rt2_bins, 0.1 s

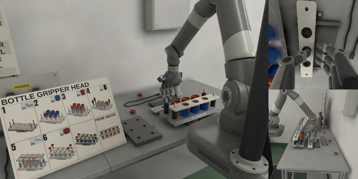R 539 -116 49, 4 0 -100, 100 -7 4, 15, tips 0 -20 175, 30 18 178, 0 18 178, -30 18 178. Base. Camera -268 625 524, 80 -48 -36, -53 -85 -4

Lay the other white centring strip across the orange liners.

0 128 128 125 128 128 128 229 128 128 128 128 128 128 128 128 128 128 128 128 128 128 128
